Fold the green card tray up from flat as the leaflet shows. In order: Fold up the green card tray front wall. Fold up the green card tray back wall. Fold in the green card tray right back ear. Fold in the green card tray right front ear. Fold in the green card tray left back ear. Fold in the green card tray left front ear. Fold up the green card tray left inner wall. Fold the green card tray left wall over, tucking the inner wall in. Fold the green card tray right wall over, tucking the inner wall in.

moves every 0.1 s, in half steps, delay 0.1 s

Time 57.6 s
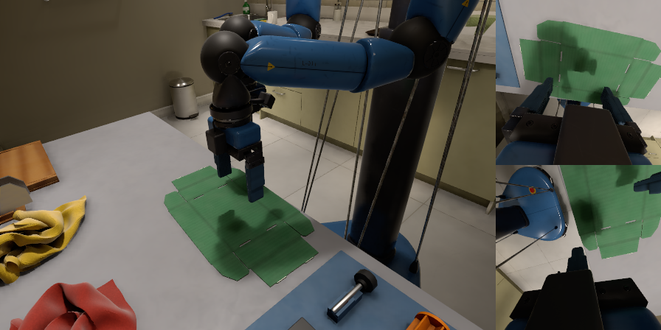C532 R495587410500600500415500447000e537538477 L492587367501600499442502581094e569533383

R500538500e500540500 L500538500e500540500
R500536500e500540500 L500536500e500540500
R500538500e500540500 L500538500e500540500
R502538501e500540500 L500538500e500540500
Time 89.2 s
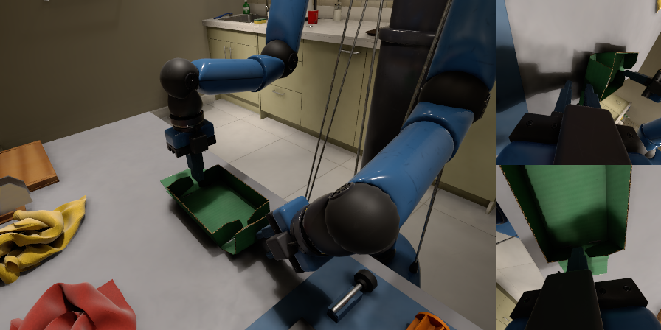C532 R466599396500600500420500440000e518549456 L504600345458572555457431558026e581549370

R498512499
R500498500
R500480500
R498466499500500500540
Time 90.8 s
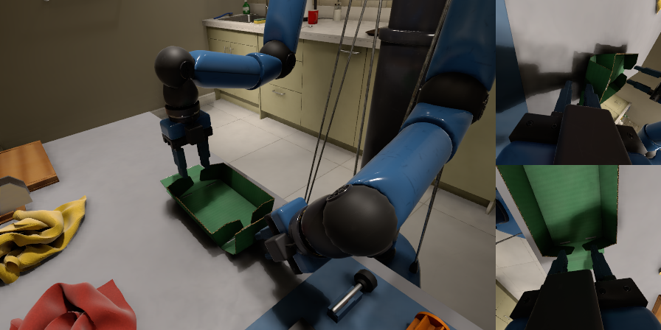C532 R465595396500600500420500440046e517548455 L503600344458572555457431558026e581549370

R504518502500500500487
R504522502
R501522503500500500489
R503524503
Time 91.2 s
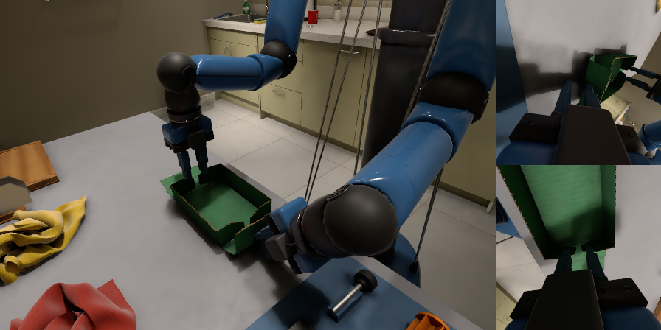C532 R465597396499600500420500440023e517549455 L503600344458572555457431558026e581549370

R503520503501500498495
R505526504
R503528503
R503528503
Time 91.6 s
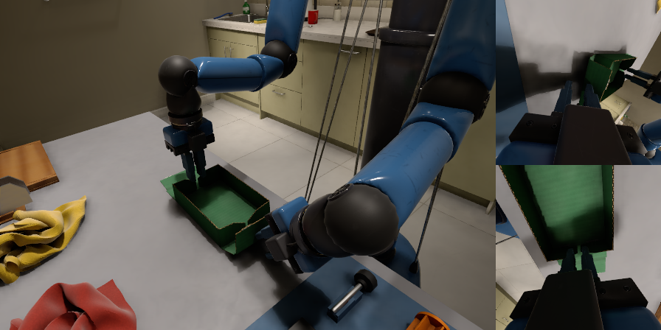C532 R465598396499600500420499440016e517549455 L503600345458572555457431558026e581549370

hold
R503528503
hold
L495502502
L480504520502500501500
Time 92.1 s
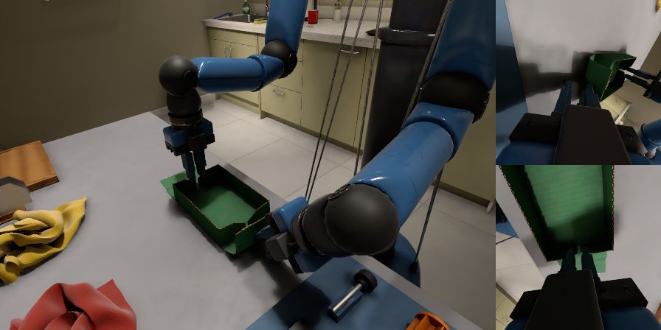C532 R465598396499600500420499440016e517549455 L503600345458572555457431558026e581549370

L467506535504500502500
L470494533
L479480523
L479478523492500494500
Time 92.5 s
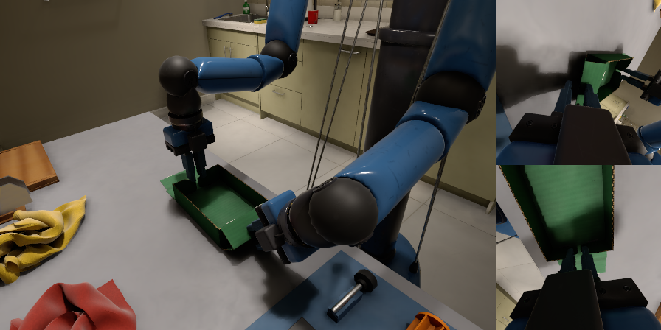C532 R465598396499600500420499440016e517549455 L499599350457571556458429557026e581550372

L475478526484500486500
L474484528478500481500
L475494526474500480500
L480504520472500479500
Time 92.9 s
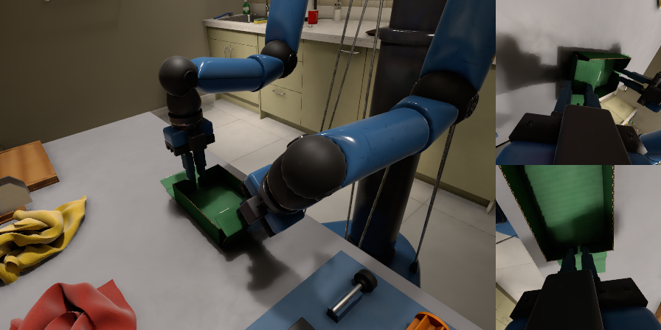C532 R465598396499600500420499440016e517549455 L495594356464580548452440564026e580550375

L486510511473500477500
L491514505473500477500
R503526503 L493516501470500478500
R502512501 L496516500470500478500
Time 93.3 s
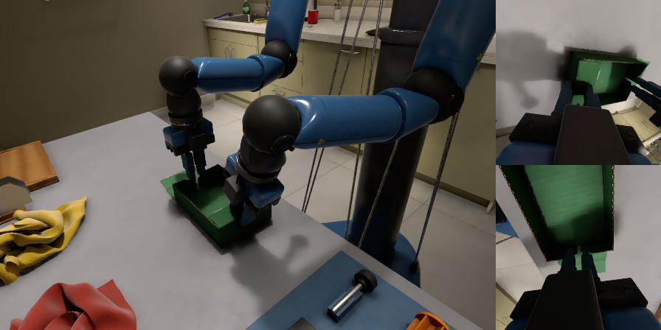C532 R465598396499600500420499440016e517549455 L492596359480594526443467575026e574549378

R500500500 L498514499473500477494
R498498499 L499512497474500480500
R500498500 L502510495475500482500
L508508493483500488504
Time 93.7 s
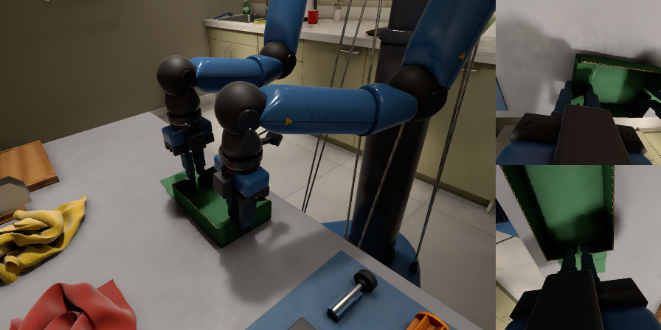C532 R465597396500600500420500440015e517549455 L492599359496600506440493579026e570548380

L509506491492500494500
L505506494497500497490
L502504496500500500490
hold
